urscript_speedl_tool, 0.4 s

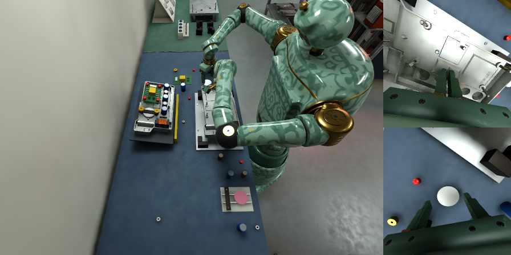R 92 774 873, 1 100 -1, -70 0 -71, 72. L 131 696 602, 0 100 0, -27 0 96, 6. Base. Camera 819, -1 84 55, 100 1 0

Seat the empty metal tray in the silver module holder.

speedl(in_tool([0.000, 0.000, 0.000, 0.00, 0.00, 0.00]), a=5) # right
rq_move(88) # right
speedl(in_tool([-0.004, 0.008, 0.032, 0.00, 0.00, 0.00]), a=5) # left
rq_move(254) # left
set_base([0.000, 0.000, 0.000])
